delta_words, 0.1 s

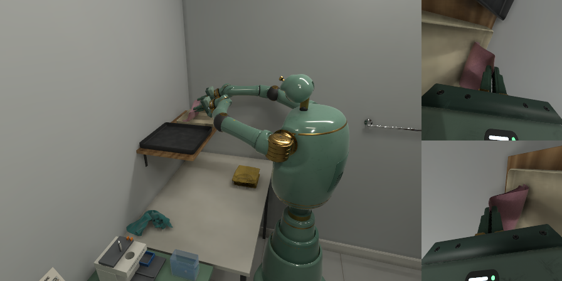R -92 512 1696, -91 35 24, 38 92 11, 3. L -112 535 1576, -86 32 40, -39 -91 -10, 4. Base. Camera 1010, -1 43 90, 100 3 0

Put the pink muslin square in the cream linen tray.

R right 7 down 1 near 2 tipnear 1 tipright 2 open 1 L right 5 down 1 near 2 tipnear 1 tipright 1 open 1 B500500500
